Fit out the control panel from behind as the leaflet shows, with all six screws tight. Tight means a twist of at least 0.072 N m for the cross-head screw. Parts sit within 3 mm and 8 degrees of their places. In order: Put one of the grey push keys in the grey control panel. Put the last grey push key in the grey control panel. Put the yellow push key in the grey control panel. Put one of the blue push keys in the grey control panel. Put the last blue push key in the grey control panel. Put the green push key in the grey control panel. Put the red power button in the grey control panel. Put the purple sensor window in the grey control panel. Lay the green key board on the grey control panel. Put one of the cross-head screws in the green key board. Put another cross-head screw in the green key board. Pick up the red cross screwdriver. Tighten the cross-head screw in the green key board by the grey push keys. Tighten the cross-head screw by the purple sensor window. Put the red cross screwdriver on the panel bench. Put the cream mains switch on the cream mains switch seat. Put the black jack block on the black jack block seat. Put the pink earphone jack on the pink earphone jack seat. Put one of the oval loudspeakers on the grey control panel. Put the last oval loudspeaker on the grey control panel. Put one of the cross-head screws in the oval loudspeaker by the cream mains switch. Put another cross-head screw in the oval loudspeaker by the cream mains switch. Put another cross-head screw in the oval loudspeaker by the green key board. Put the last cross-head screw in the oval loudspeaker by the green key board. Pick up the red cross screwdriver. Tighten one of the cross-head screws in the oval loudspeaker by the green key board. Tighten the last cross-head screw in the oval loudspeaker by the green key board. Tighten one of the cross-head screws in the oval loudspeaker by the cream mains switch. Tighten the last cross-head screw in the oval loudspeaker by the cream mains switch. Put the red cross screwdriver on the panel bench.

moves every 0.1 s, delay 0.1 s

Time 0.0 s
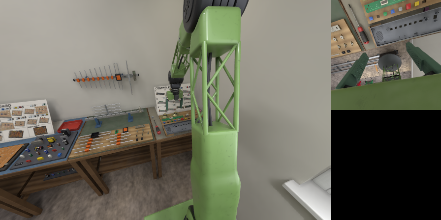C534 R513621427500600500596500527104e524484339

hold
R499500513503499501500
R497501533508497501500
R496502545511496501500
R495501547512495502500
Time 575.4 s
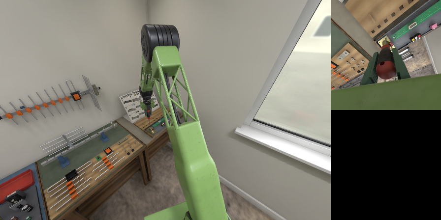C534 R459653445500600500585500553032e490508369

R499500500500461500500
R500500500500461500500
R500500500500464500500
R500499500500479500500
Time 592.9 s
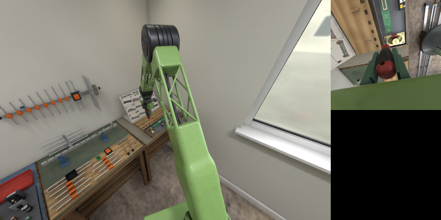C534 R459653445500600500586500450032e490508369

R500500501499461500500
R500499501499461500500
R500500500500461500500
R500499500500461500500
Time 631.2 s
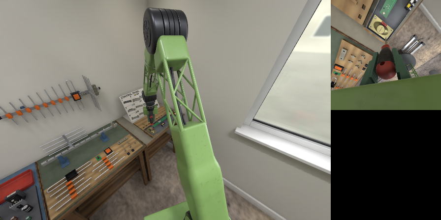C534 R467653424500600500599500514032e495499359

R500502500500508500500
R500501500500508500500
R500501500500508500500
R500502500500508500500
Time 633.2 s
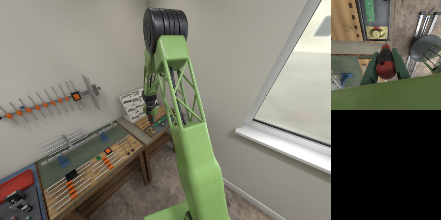C534 R468653424500600500590500456032e495499358

R500502500500508500500
R500501500500508500500
R500501500500508500500
R500502500500508500500
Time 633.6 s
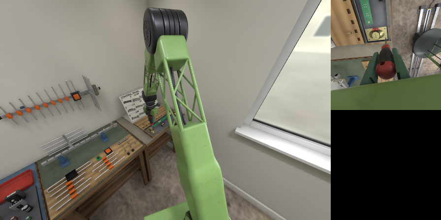C534 R468653424500600500583500444032e495499358

R500502500500508500500
R500501500500508500500
R500501500500507500500
R500501500500507500500
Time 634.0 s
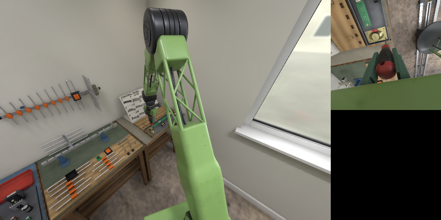C534 R468653424500600500575500434032e495499358

R500502500500508500500
R500501500500508500500
R500501500500508500500
R500501500500508500500
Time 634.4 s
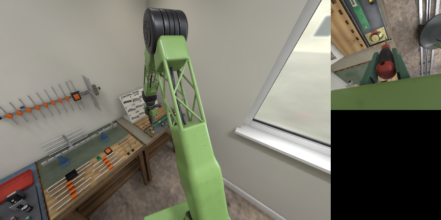C534 R468653424500600500567500425032e495499358

R500501500500508500500
R500501500500508500500
R500500500500497500500
hold
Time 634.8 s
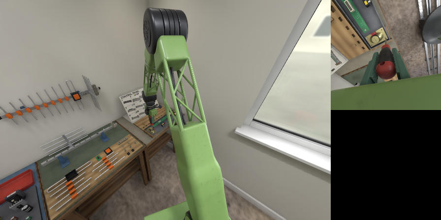C534 R468653424500600500562500422032e495499358

hold
hold
hold
hold
R500501500
hold
R500502500
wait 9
R500503500
hold
hold
R500503500500504500500
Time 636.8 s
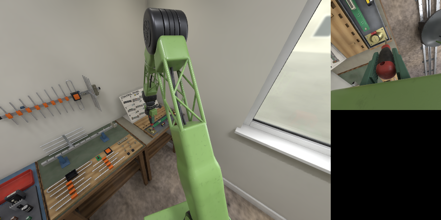C534 R468653424500600500564500423032e495499359

R500504500500510500500
R500503500500514500500
R500503500500516500500
R500504500500517500500
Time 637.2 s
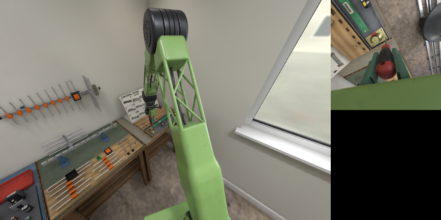C534 R468653424500600500551500414032e495499359

R500504500500517500500
R500503500500516500500
R500503500500516500500
R500503500500517500500
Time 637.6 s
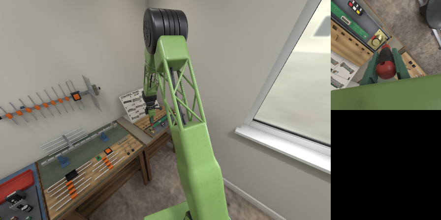C534 R468653424500600500528500404032e495499359

R500504500500517500500
R500504500500516500500
R500503500500516500500
R500503500500517500500
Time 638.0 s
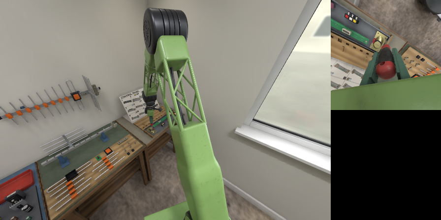C534 R468654424500600500503500400032e495499359

R500504500500517500500
R500504500500516500500
R500503500500516500500
R500503500500517500500
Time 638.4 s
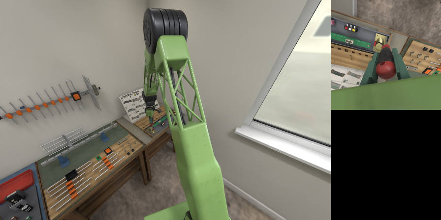C534 R468654424500600500478500402032e495499359

R500504500500517500500
R500504500500516500500
R500503500500516500500
R500501500500512500500
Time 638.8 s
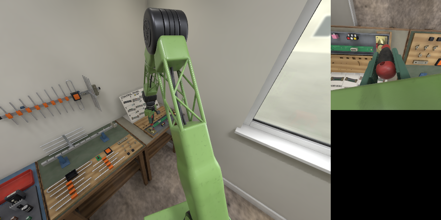C534 R468654424500600500454500411032e495499359

R500499500500503500500
R500498500500497500500
R500499500500496500500
R500499500500497500500
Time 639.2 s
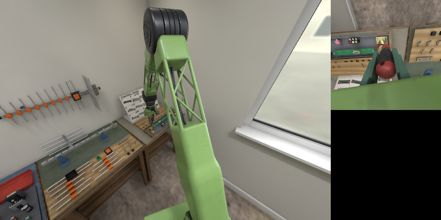C534 R468653424500600500450500413032e495499358

hold
R500497500
hold
R500498500
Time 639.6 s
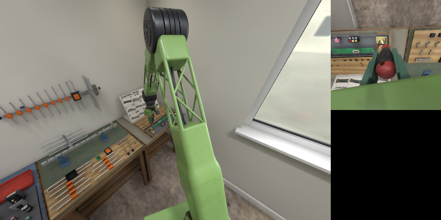C534 R468652424500600500453500412032e495499358

hold
hold
hold
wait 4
R500500500500491500500
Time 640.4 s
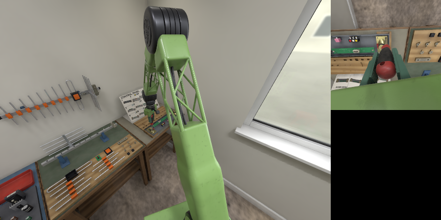C534 R468652424500600500453500412032e495498358

R500500500500474500500
R500499500500463500500
R500499500500461500500
R500500500500461500500
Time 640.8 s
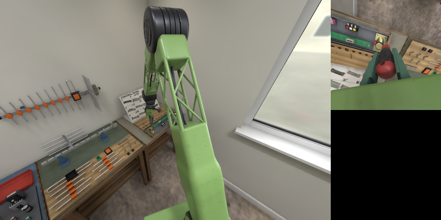C534 R468652424500600500500500400032e495498357

R500500500500460500500
R500500500500460500500
R500500500500460500500
R500500500500460500500
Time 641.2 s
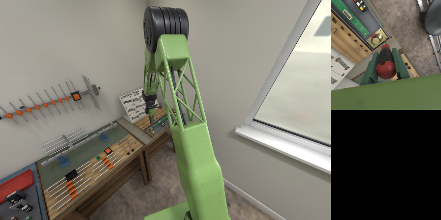C534 R468652424500600500558500419032e495498358

R500500500500460500500
R500500500500460500500
R500500500500460500500
R500500500500460500500
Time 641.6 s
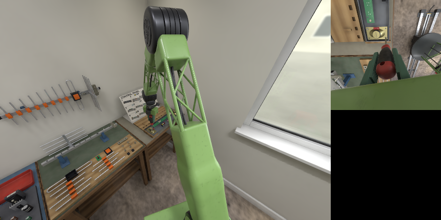C534 R468652424500600500595500468032e495498358

R500500500500460500500
R500500500500460500500
R500499500500460500500
R500499500500460500500
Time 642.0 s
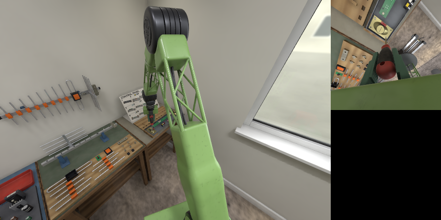C534 R468652424500600500596500529032e495498358

R500500500500460500500
R501500500500461500500
R501500500500461500500
R500500500500461500500
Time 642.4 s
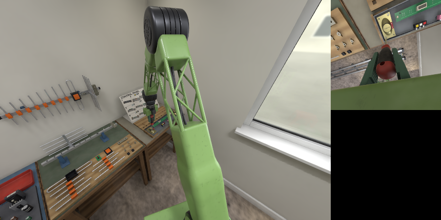C534 R468652424500600500562500579032e495498358

R499500500500461500500
R500499501500461500500
R500499499501461500500
R500500499501461500500
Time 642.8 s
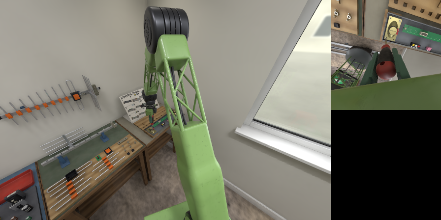C534 R468652424500600500506500600032e495498357

R499500500500461499500
R499500500500461499500
R500500500500461500500
R500499500500461500500
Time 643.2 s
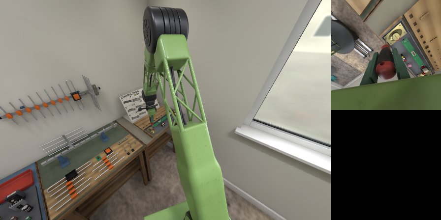C534 R467652424500600500448500585032e495498358

R500500500500461500500
R500500499500461500500
R501499500500468500500
R500499500500484500500
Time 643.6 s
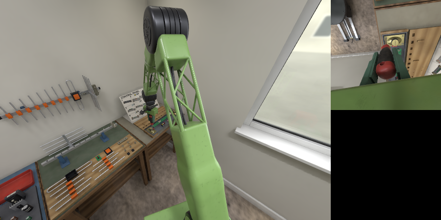C534 R468652424500600500413500549032e495498357

hold
R500500500
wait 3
R500501500
hold
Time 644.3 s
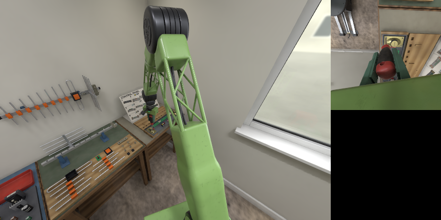C534 R468652424500600500409500541032e495498357

R500502500
R500502500
R499502500
R500502500
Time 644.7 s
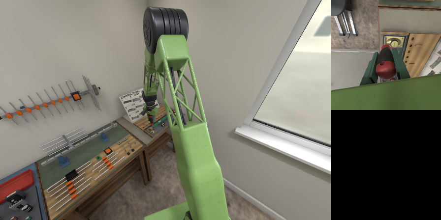C534 R467653424500600500409500541032e495499358

R500502500
R500502500
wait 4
R500503500
hold
hold
R500503500500501500500
R500504500500511500500
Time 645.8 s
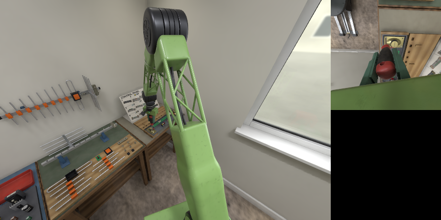C534 R467653424500600500409500542032e495499358

R500504500500522500500
R500503500500527500500
R500503500500528500500
R500503500500528500500
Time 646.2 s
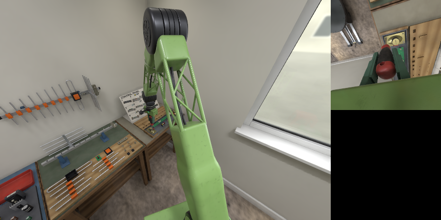C534 R467654424500600500431500573032e495499358

R500503500500528500500
R500503500500529500500
R500503501499529500500
R499503500500528500500
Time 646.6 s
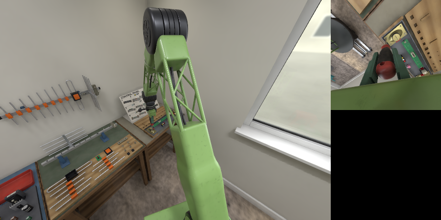C534 R467654424500600500468500595032e495499359

R500503500500528500500
R501504500500528501500
R501504500500529501500
R500503500500529500500
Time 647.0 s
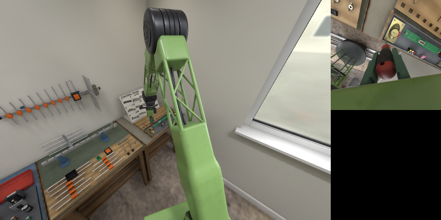C534 R467654424499600500505500600032e495499358

R499503500500528499500
R500504500500528500500
R500503500500529500500
R500503500500529500500
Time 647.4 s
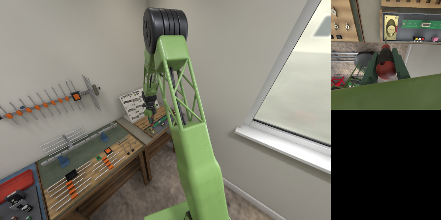C534 R467654424500600500552500585032e495499358

R500504500500528500500
R500504500500528500500
R500503501499528500500
R500503500500528500500
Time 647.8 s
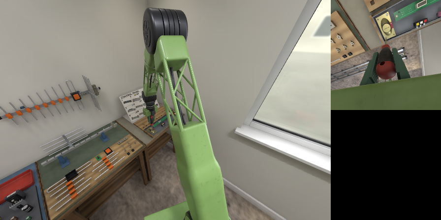C534 R467654424500600500583500556032e495499359

R500503500500529500500
R500504500500529500500
R500504500500528500500
R500503500500528500500
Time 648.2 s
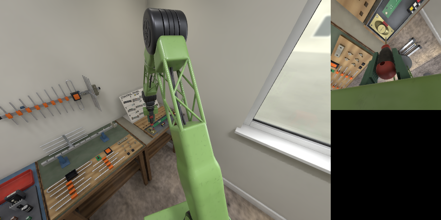C534 R467654424500600500599500516032e494499359

R500503500500529500500
R500504500500529500500
R500503500500528500500
R500503500500528500500
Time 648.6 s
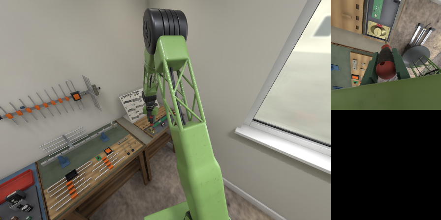C534 R467654424500600500596500473032e495499359

R501504500500528501500
R500504500500529500500
R500503500500529500500
R500503499501528500500
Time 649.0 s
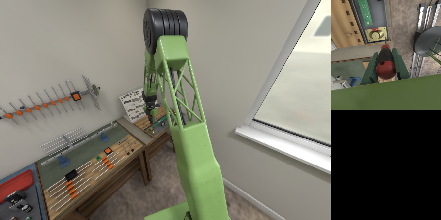C534 R468654424500600500576500434032e495499359

R500504500500528500500
R500504500500529500500
R500503500500529500500
R500503500500528500500
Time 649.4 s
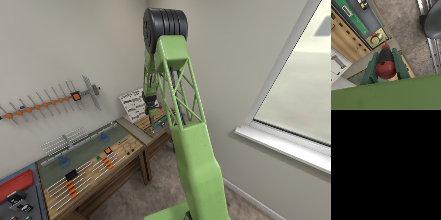C534 R468654424500600501546500411032e495499359

R500504500500528500500
R500504500500528500500
R500503500500529500500
R500503500500529500500
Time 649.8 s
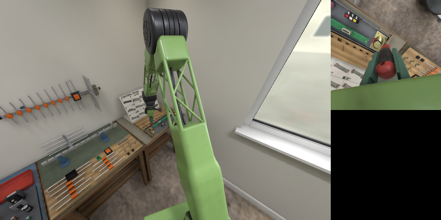C534 R468654424500600500499500400032e495499358

R500504500500528500500
R500504500500528500500
R500503500500527500500
R500499500500516500500
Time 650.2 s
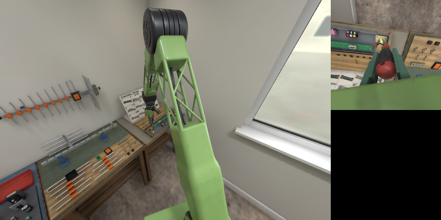C534 R468654424500600501458501409032e495499359

R500498500500503500500
R500498500500497500500
R500499500500496500500
R499499500
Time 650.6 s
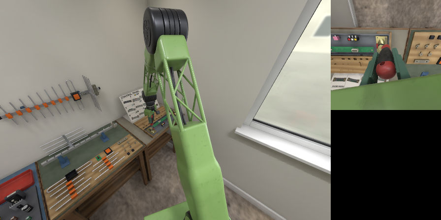C534 R468653424500600500458500409032e495499358

R500498500500499500500
R500498500
R500498500
hold
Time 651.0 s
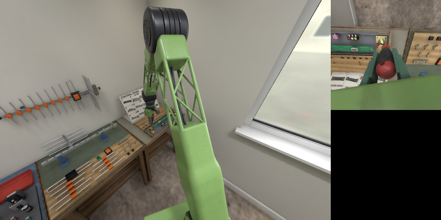C534 R467652424500600500459500409032e495498358

R500499500
hold
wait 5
R500500500500492500500
R500500500500476500500
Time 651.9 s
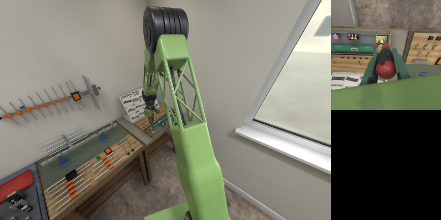C534 R467652424500600500463500407032e495498357

R500500500500464500500
R500500500500461500500
R500499500500461500500
R500499499500460500500
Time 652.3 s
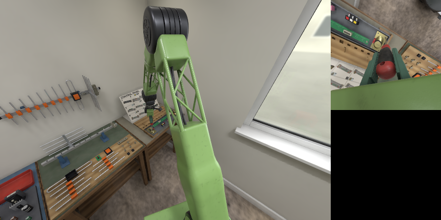C534 R467652424500600500513500401032e495498357

R500500499500460500500
R500500500500460500500
R501500500500460500500
R501500500500460500500
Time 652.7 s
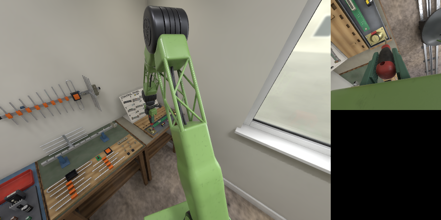C534 R468652424500600501574501432032e495498357

R500500500500460500500
R500500500500460500500
R500499500500460500500
R499499500500460499500
